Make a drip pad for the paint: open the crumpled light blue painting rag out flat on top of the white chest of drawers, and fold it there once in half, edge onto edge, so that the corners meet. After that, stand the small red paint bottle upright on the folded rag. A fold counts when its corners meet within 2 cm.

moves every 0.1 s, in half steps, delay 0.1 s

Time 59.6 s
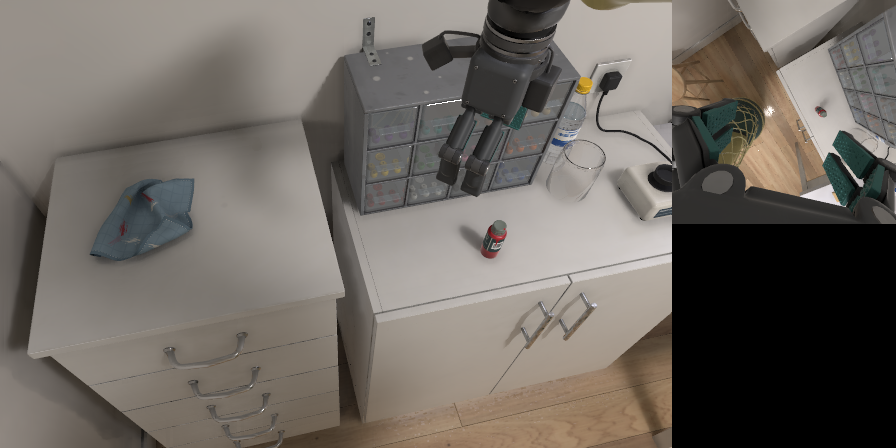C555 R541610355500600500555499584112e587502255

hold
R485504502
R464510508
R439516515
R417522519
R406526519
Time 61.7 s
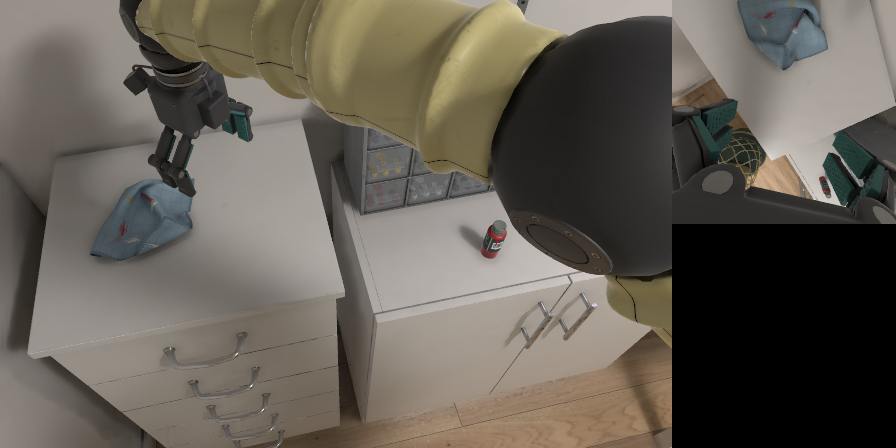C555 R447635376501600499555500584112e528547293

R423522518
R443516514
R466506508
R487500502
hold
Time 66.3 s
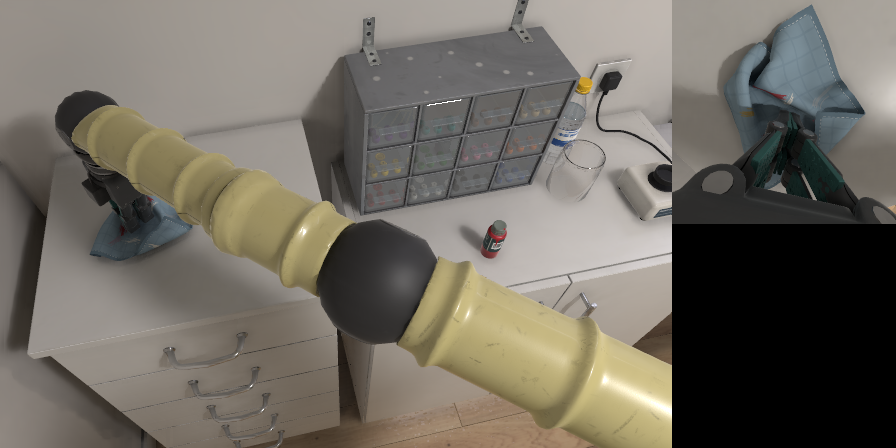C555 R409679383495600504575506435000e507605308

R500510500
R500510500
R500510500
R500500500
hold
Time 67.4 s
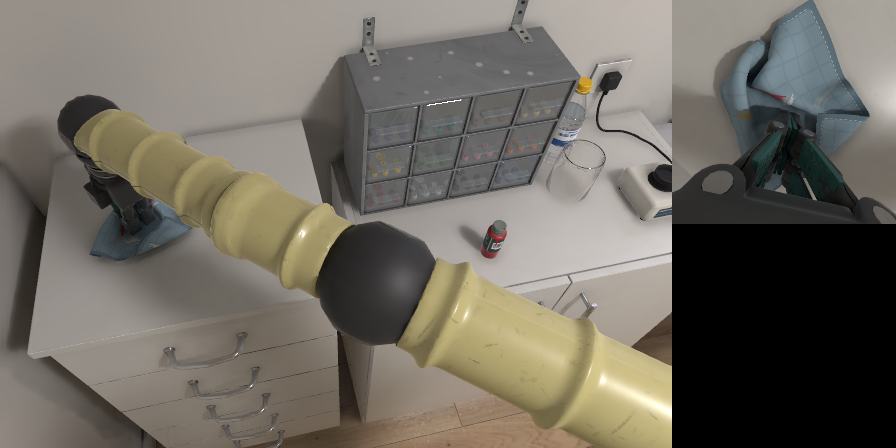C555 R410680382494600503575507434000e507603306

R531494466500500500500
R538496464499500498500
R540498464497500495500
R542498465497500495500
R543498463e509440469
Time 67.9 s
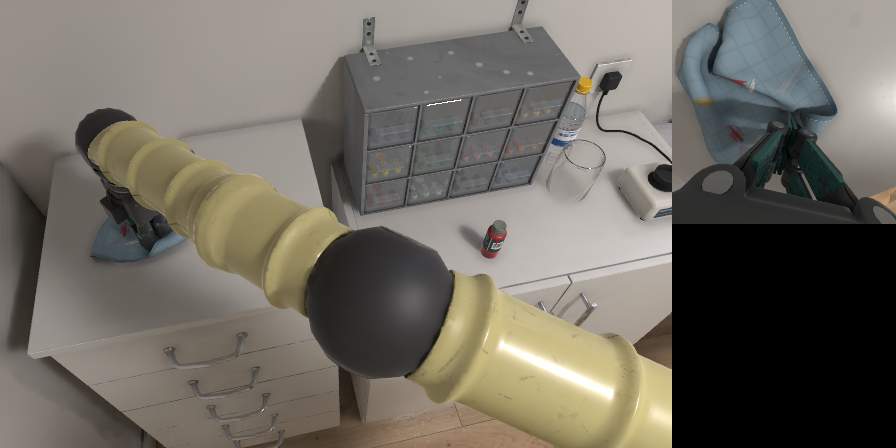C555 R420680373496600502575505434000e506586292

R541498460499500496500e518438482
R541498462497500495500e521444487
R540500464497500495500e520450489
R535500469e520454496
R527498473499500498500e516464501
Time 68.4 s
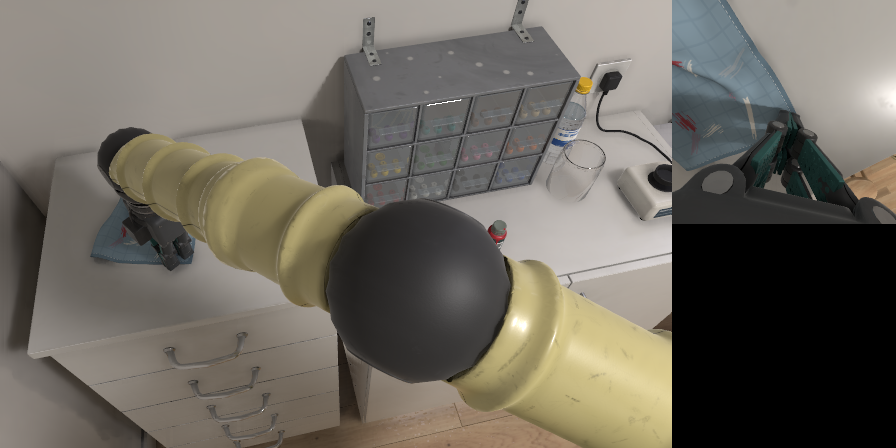C555 R431680363498600501575502434000e512570288

R515498484499500498500e511480504
R506500495
hold
hold
R494484505498500499500e507496517
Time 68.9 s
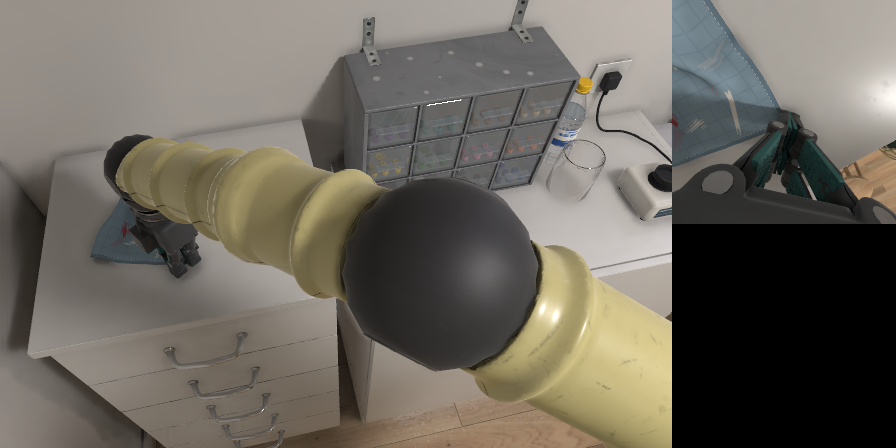C555 R433680361499600500575501434000e513567289

R490472512e513492531
R487480529e507508538
R482496538
R483510535
R489518524500498500500
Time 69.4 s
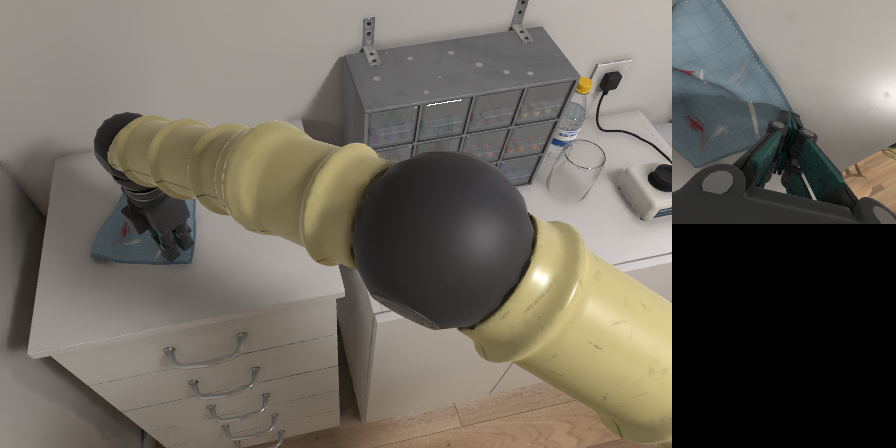C555 R429677368500600500575500434000e514571297

R497522510
R506522500500500500500
R527516485
R548508473
R563508465
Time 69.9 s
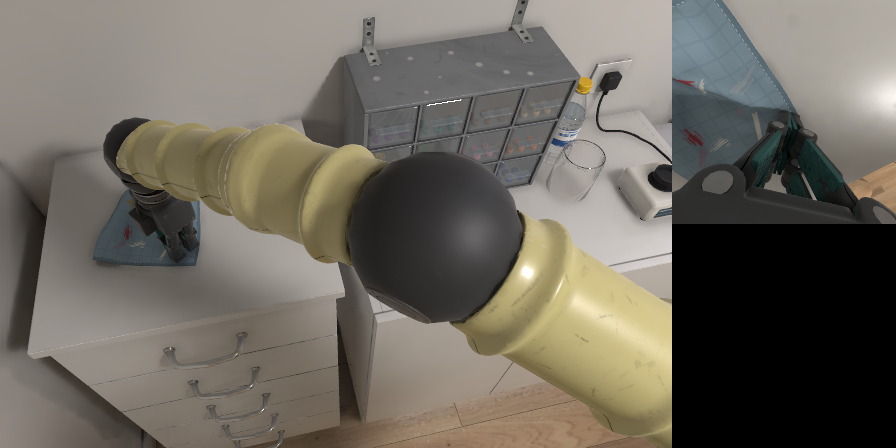C555 R434680367500600500575500434000e515568296

R569508465
R572508463
R570508463
R560508466
R546508474
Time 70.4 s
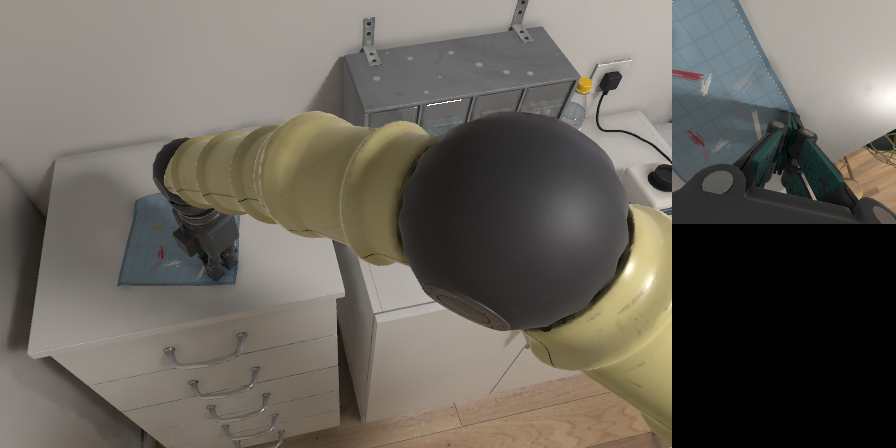C555 R452680358500600500575500434000e522553289

R525508487
R510508495
hold
hold
R502486499
R501462498500500500524
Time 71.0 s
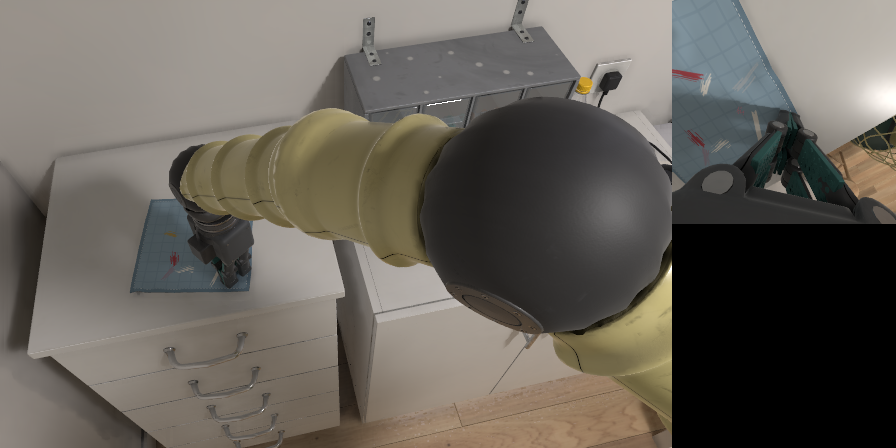C555 R455680356500600500575500434000e523550287

R488438498500492500500
R473426500500482500540
R457418504500472500540
R448416505500468500540
R447416503500468500540
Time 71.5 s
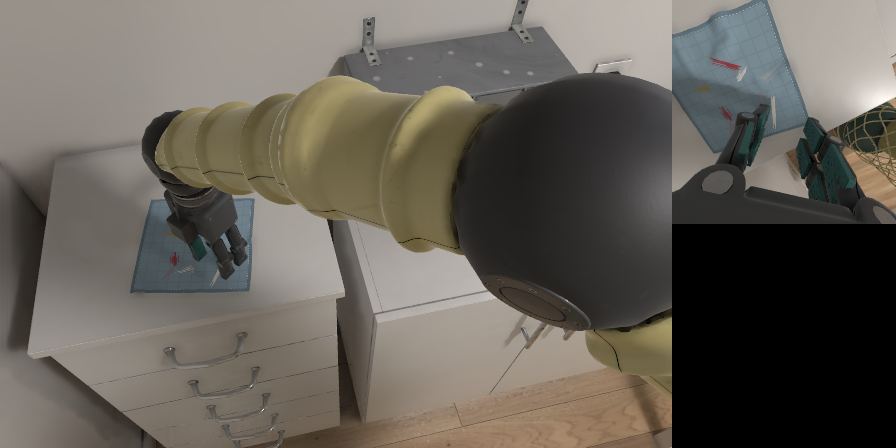C555 R448661357500600500585500447059e527545286

R451418502500468500540
R461436503500474500521
R472456504498482499500
R485480502
hold
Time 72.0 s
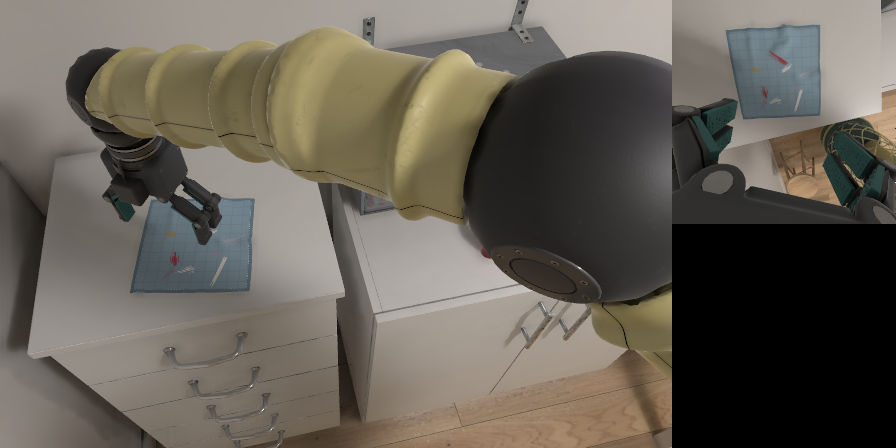C555 R437644358501600499595499468112e528546290

R501500498
hold
R499502502502498501487
R498520514502492501500
R496540526499486502464
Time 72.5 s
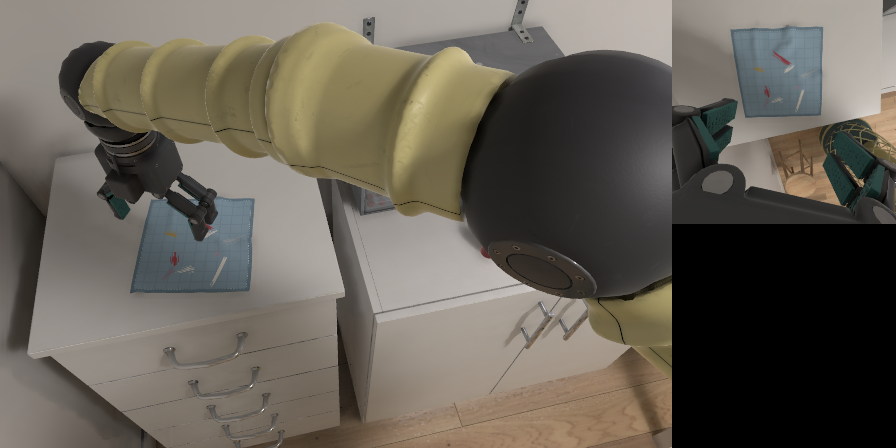C555 R437644358501600500595499470109e527547290

R495562543499478502500
R494578553502472501474
R492584552501470502500
R492580546501472502485
R496568532501480502500
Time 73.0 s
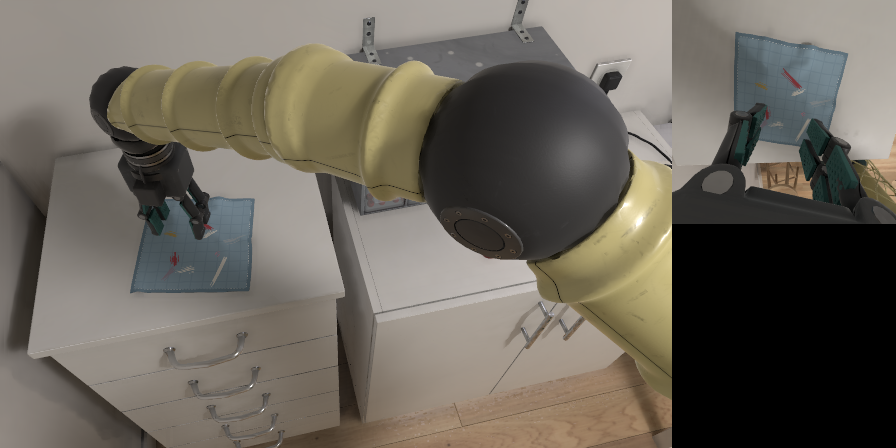C555 R436664370500600500600500493051e524560305

R499556518502490501500
R498546506502496501500
R500538500
R501524498
hold
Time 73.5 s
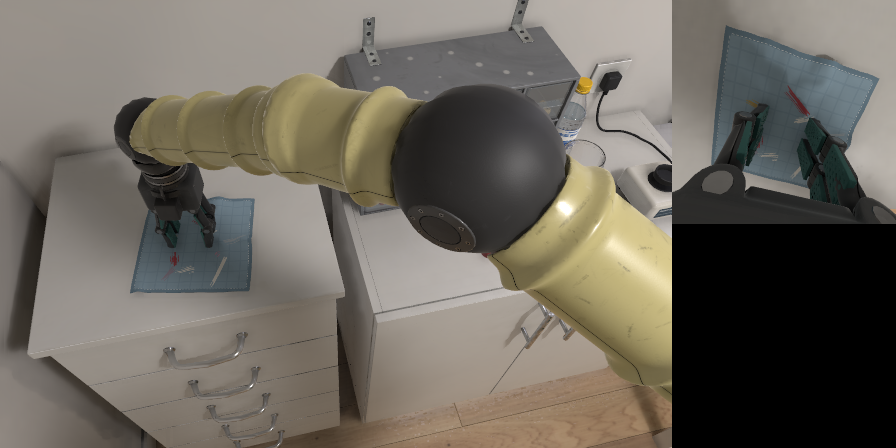C555 R435678374500600501600500501050e522567309

hold
hold
hold
R500500500
R500504500498498499500
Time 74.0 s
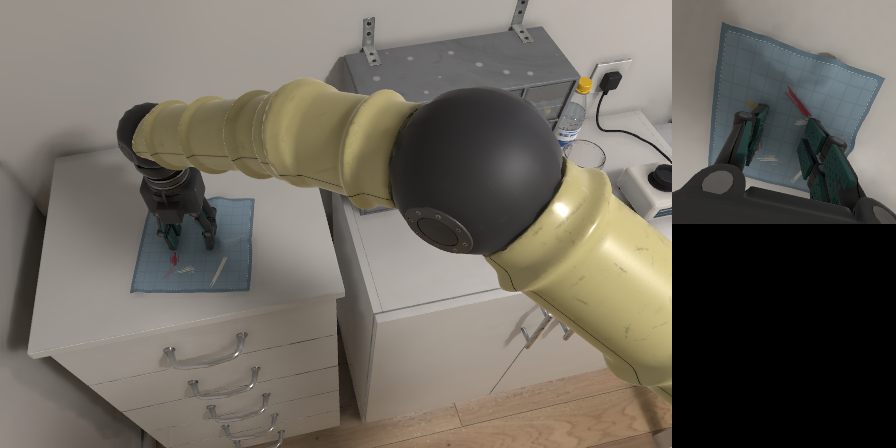C555 R435678374499600501600501500050e522567308

R501510498498494499500
R500514500498494499500
R500514500
R498510499500498500483
R496506499
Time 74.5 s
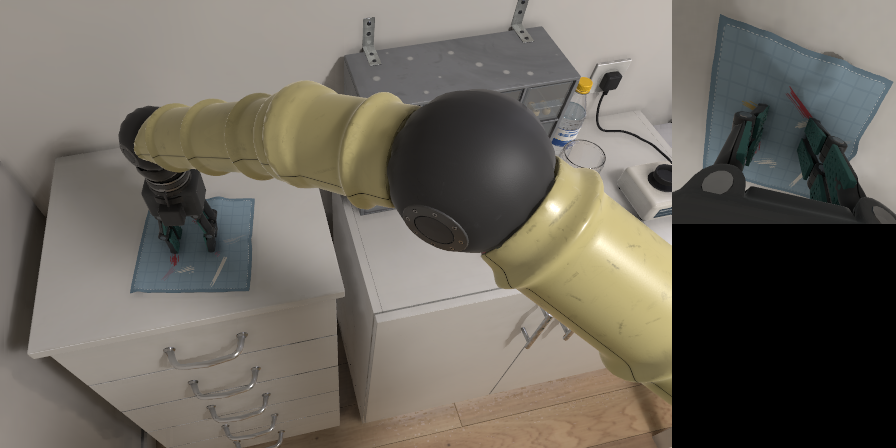C555 R435680374500600500600500504046e521568310

R492506500500500500490
R492508500500500500490
R492508498500500500490
R492510498499500502490
R494510500498500501490
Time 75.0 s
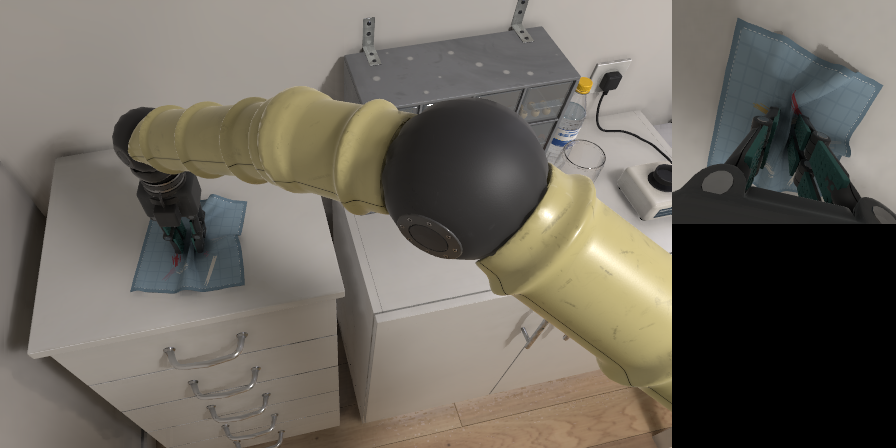C555 R433680374500600500600500504025e520570309

R496510499498500499490
R498510499500500500494
R499510498500500500494
R501510498498500499493
R500508500
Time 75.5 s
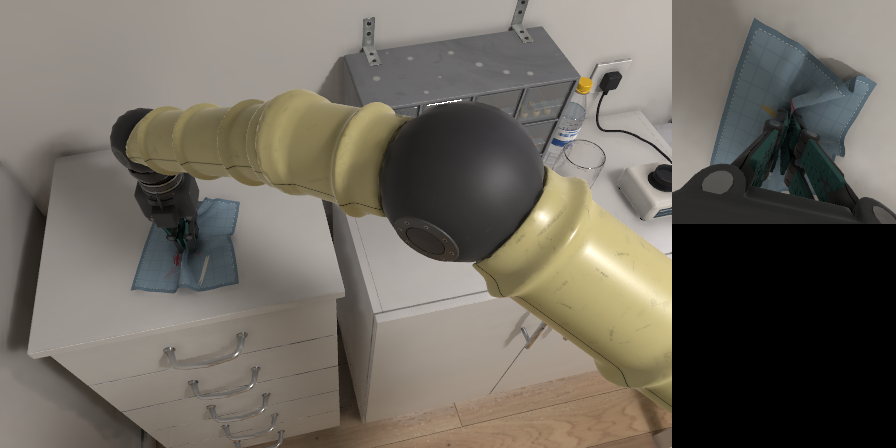C555 R433680374500600500600500504004e520571310

hold
R500508500500500500495
hold
hold
R502486499498500506500
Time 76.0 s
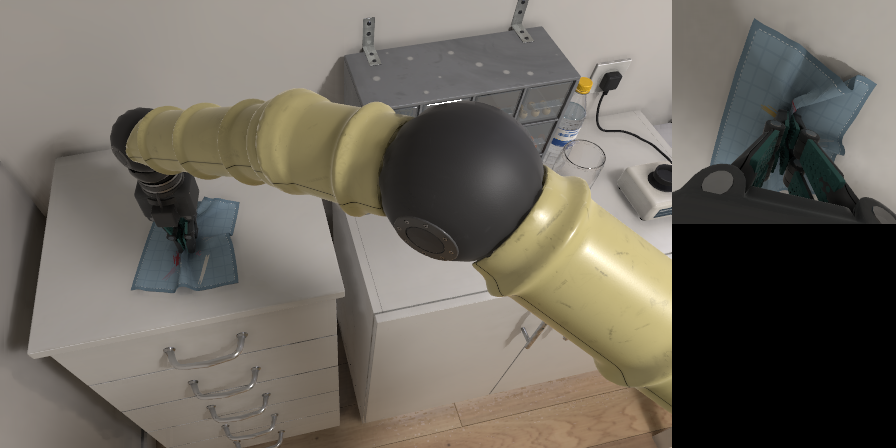C555 R432680374500600500600500504002e520571310

R502464499499500510500
R504446501500500515500
R504442499499500516500
R503444497499500518500
R507452498500500521500
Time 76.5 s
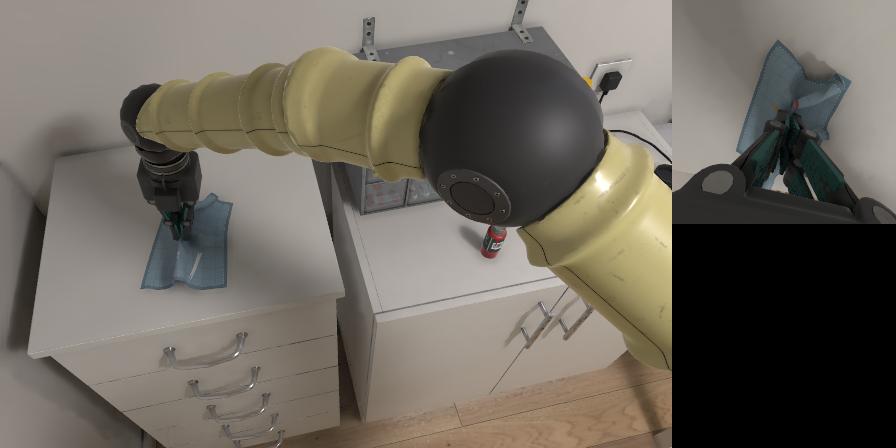C555 R433668374487599499599513504002e529558310

R522466503500500521500
R539478502499500518500
R552490501497500516500
R556498502498500514500
R550502501498500512500
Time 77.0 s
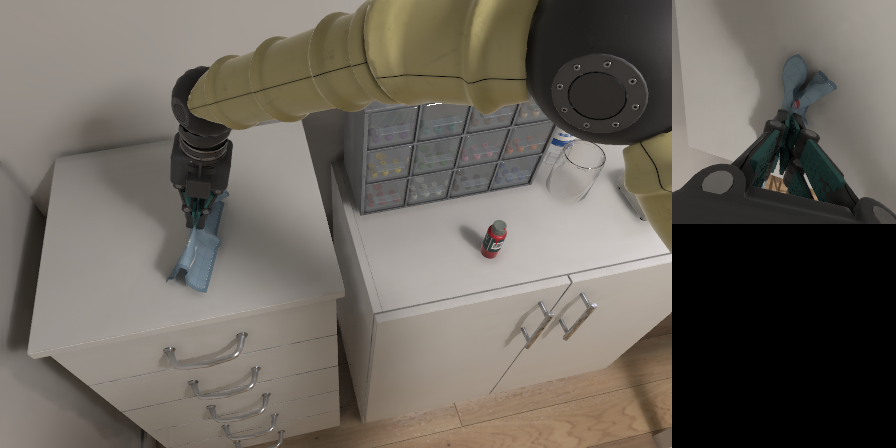C555 R444663374470595499595530504002e545544316

R542500500499500510500
R523500501
R506500500
hold
hold
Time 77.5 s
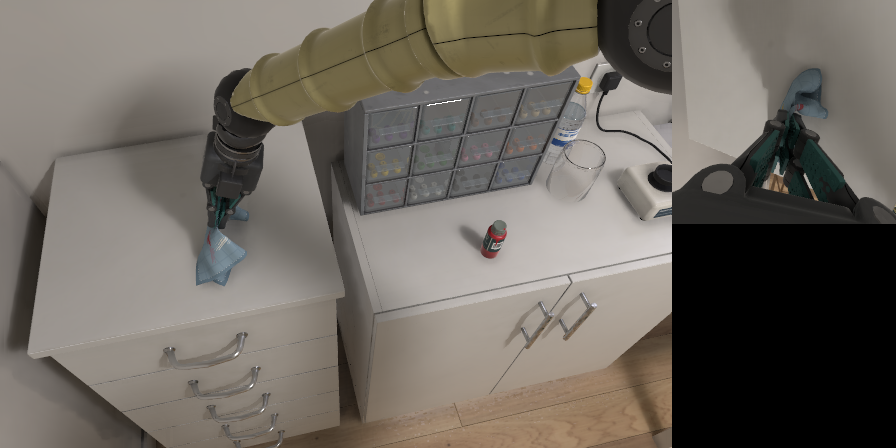C555 R450663374466594498594534504002e551540319

hold
hold
hold
R501500498
hold
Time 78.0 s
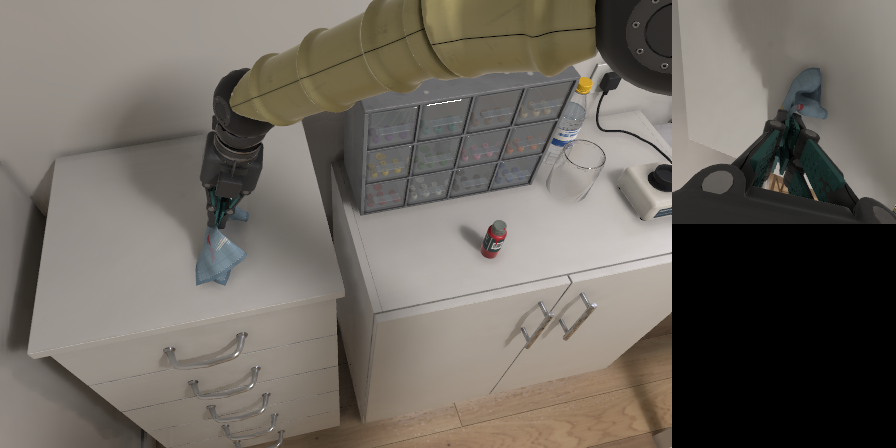C555 R450663374466594498594534504002e551540319

hold
hold
hold
hold
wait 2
R516500501500500506500
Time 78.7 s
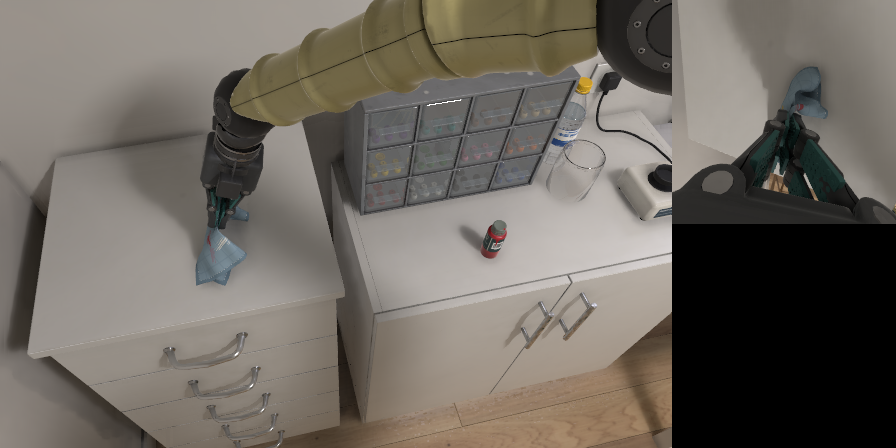C555 R450663374466594498594534504002e551540319

R533502502501502511500
R545504503500500513500
R546508501500500515500
R537510501500500513500
R531512501499500510500
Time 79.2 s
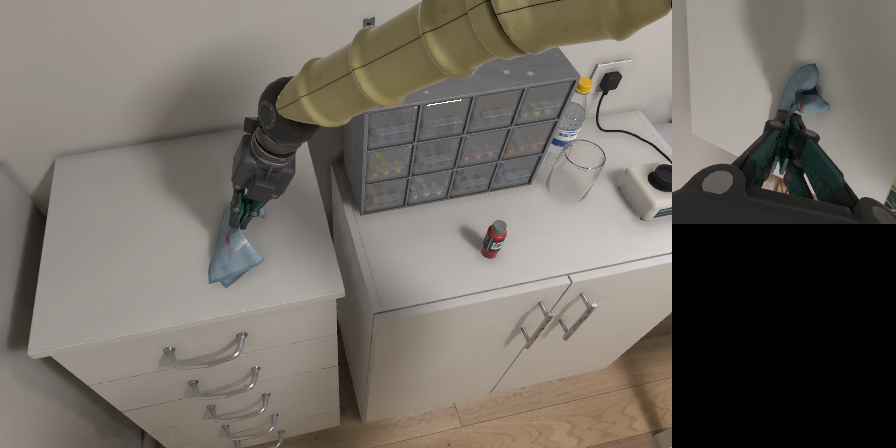C555 R460665375455589499589545504002e566536328

R517506499
hold
hold
R499500498
hold
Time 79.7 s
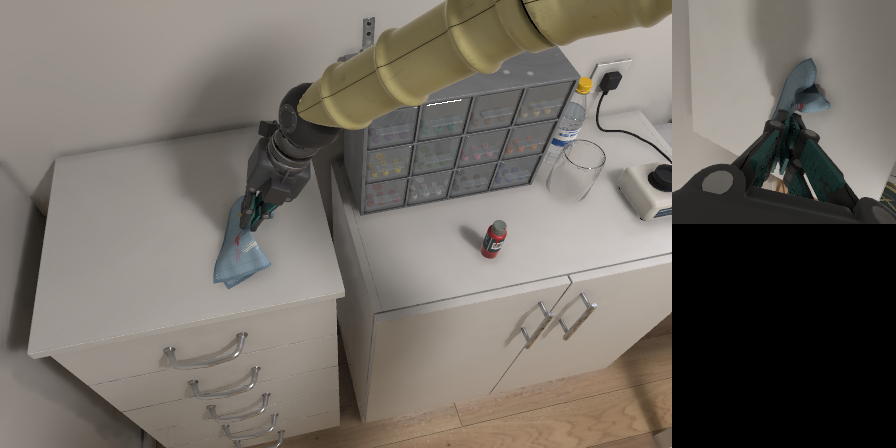C555 R462666375453588498588547503002e570537331

R502502501
R511510499501500504500
R523520501501500511500
R530526503500500513500
R535530502498498512500
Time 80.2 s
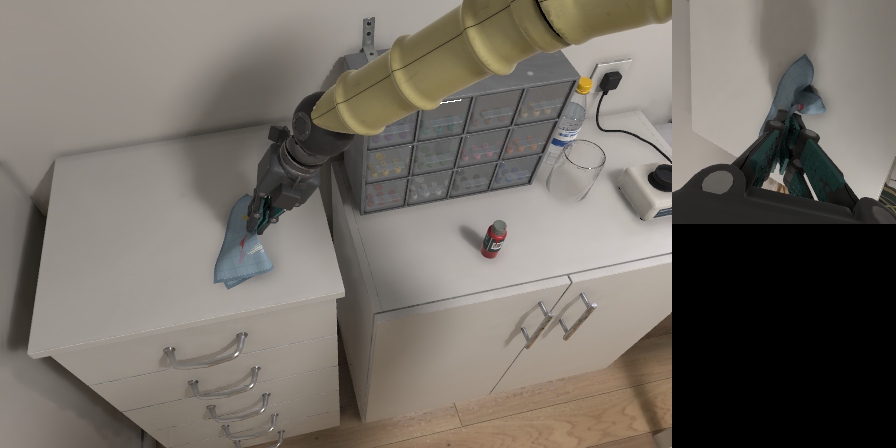C555 R467670375448585499585552504002e577539338

R532532499498498512500
R529532501500500515500
R527528500498500512500
R523522501499500510500
R510512501
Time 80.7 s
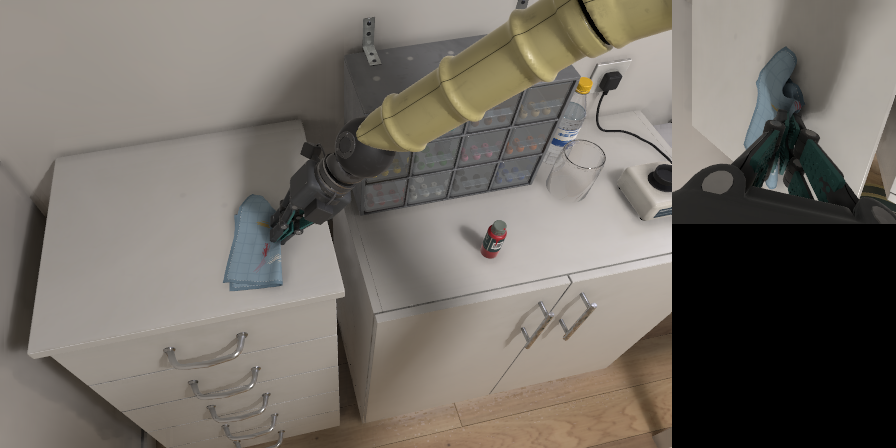C555 R475678376439579498579561504002e592548353

R502504499
hold
hold
R506494500500500500514
R513490500500500500527
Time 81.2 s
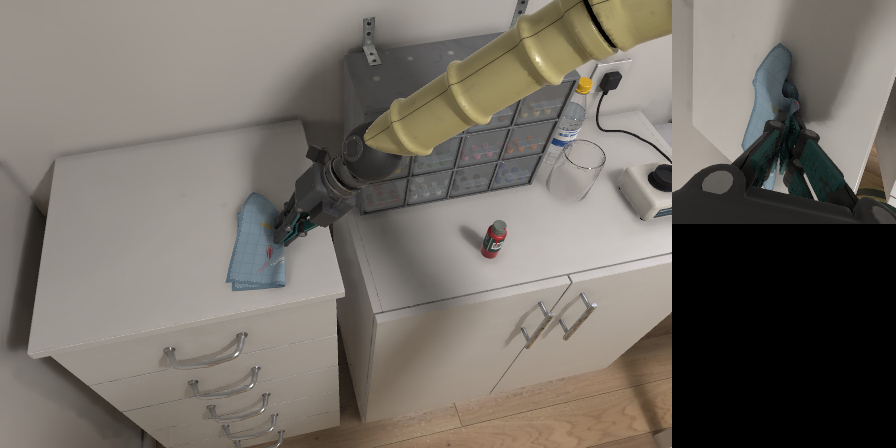C555 R475678376438579498579562504006e594548354

R515486498
R517486499500500500508
R523486499
R529484501499500496514
R523474499500500487500
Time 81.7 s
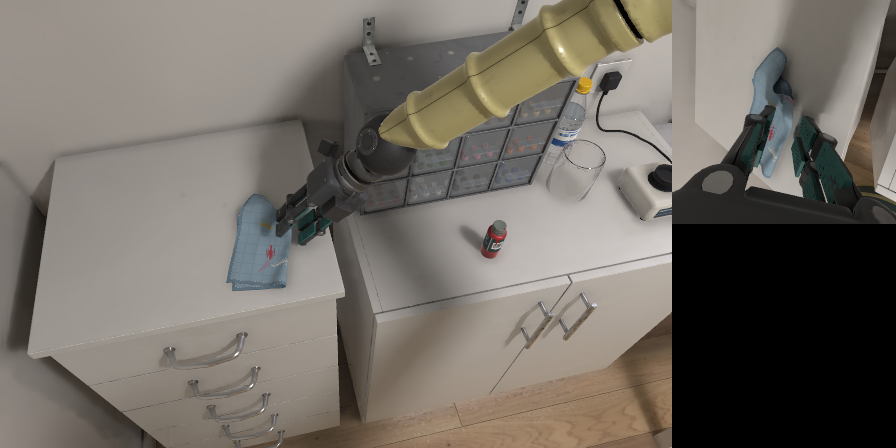C555 R482675376439579498579561503045e599544352

R511462497500500479518
R503454497502500473500
R502450494501500469518
R493448488502502467500e410448389
R482450476502504467518
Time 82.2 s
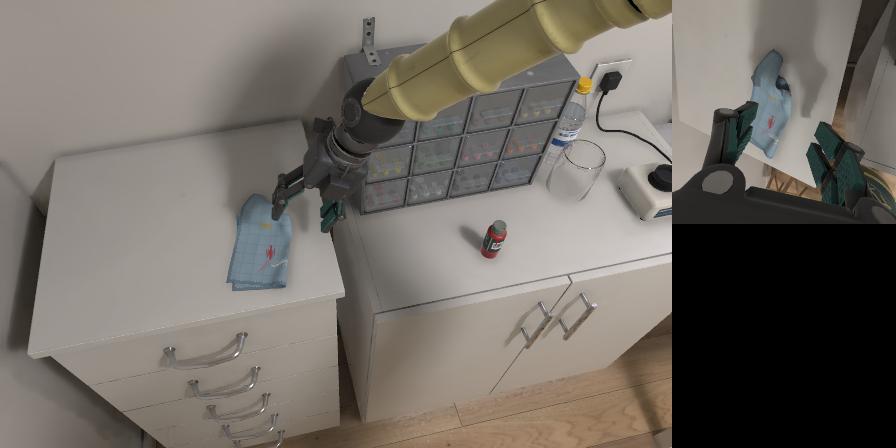C555 R483662375460592498592540503077e581528327

R470448462500506465500e401472384
R461446450501506463517e400482384
R461448450500508465500e403496387
R464450453500508466510e413506400
R470460462500506473500e436512428
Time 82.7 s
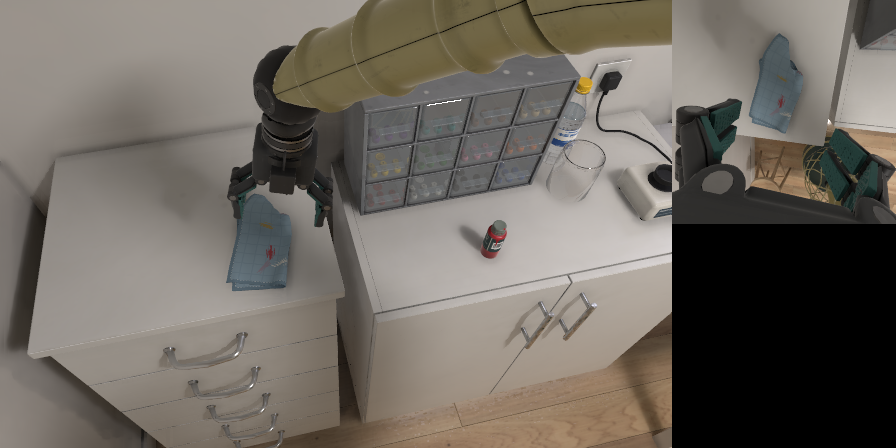C555 R475648363491600500599509496112e556524298

R479474473500504479500
R490488486
hold
hold
hold
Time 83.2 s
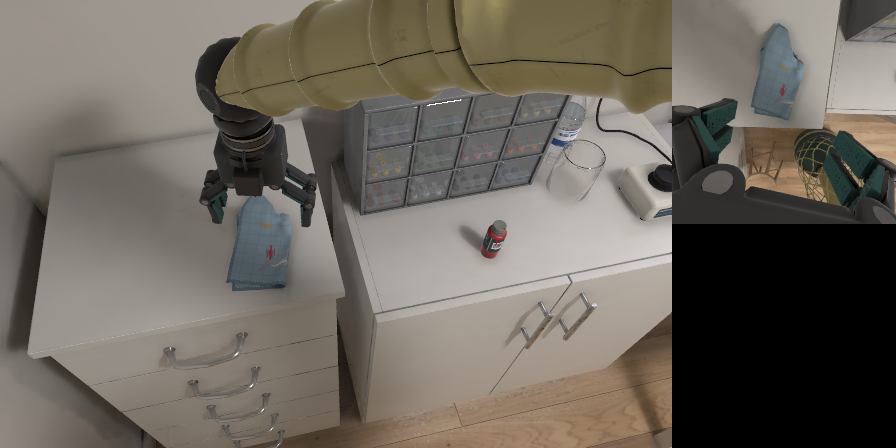C555 R472644360500600500600500494112e551526292

R494522498500500500473
R490548497500500500460
R486572498500500500460
R484584499500500500460
R484584499
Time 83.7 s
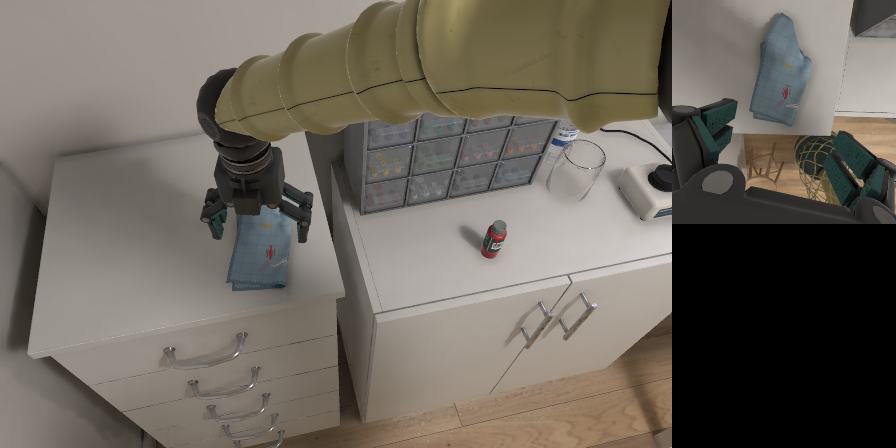C555 R469659359500600500600500494112e544532295

R486578498500500500500
R492566498500500500460
R498554499502500501460
R501542498502500501460
R501536498499500502460
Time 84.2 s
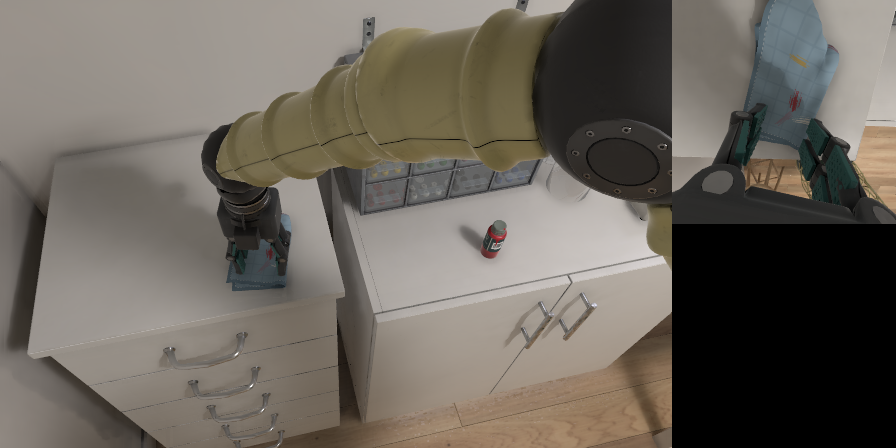C555 R467676359501600500600499495029e537541299

R496526499499504502470
R492518500500508500500
R487506496500514500500
R483502495500518500500
R478504495500520500500
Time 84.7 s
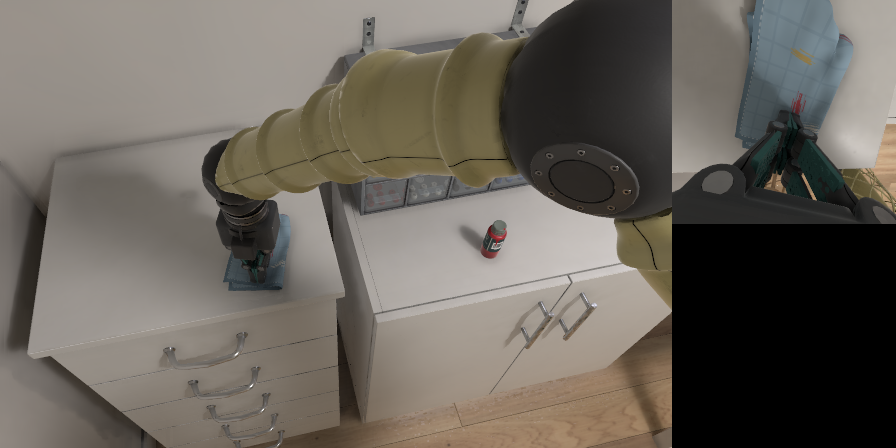C555 R464680359500600500599500485000e533544299

R476504495500520500500
R479502494500520500500
R479502494500520500500
R478504495500518500500
R483504495500516500500
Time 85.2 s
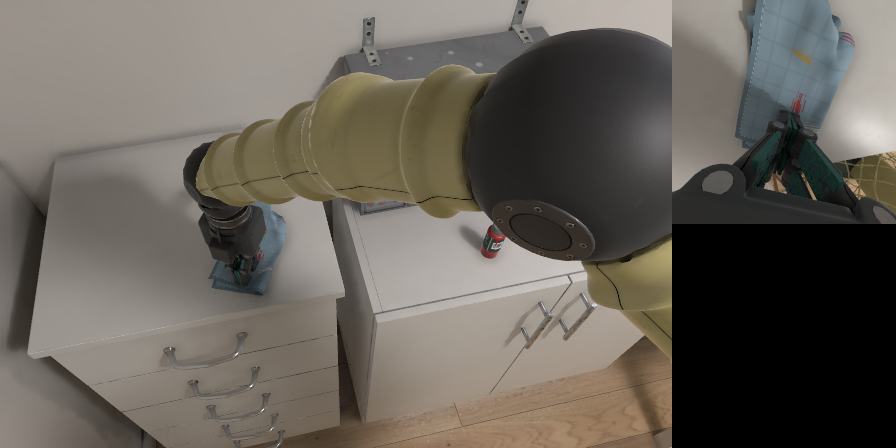C555 R458680358500600500594500466000e528548294

R490504497
R497504497500502500500
R499504498
hold
R496502499500502500500
R490502497500508500500
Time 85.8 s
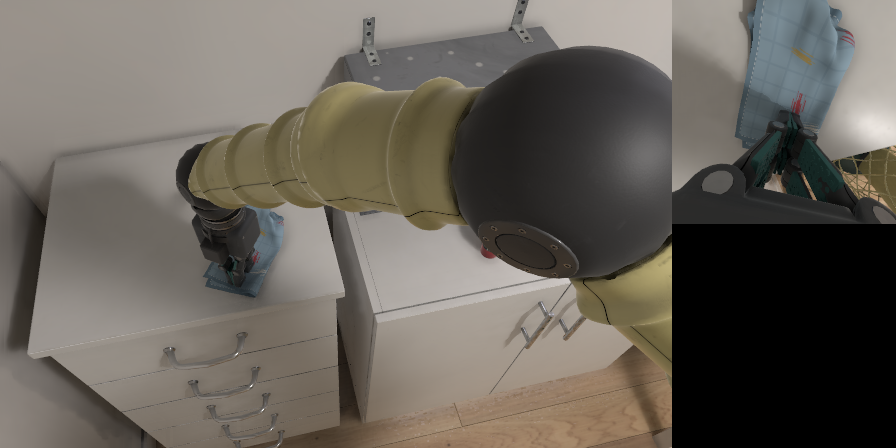C555 R457680357500600500593500462000e527548293

R480502496500516500500
R475502494500520500500
R471502493500522500500
R469502493500524500500
R467502492500524500500
